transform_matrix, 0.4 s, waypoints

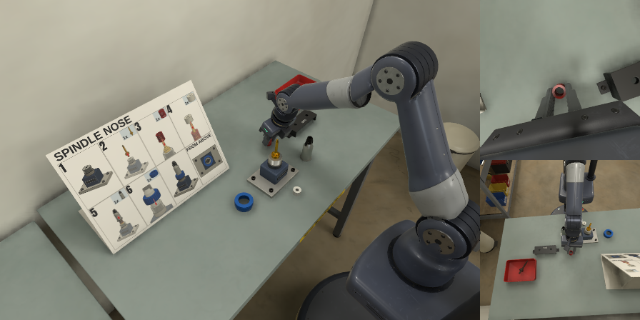R 625 8 21, 32 0 -95, 1 -100 0, 23. Base. Camera 66 616 800, 52 -44 -73, -65 -76 0
matrix: 0.946 0.009 0.323 0.625 0.009 -1.000 0.003 0.008 0.323 0.000 -0.946 0.021; gripper: 0.023
base: 0.000 0.000 0.000

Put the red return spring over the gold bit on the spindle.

matrix: 0.936 0.130 0.328 0.570 0.123 -0.992 0.040 0.050 0.330 0.003 -0.944 0.142; gripper: 0.011
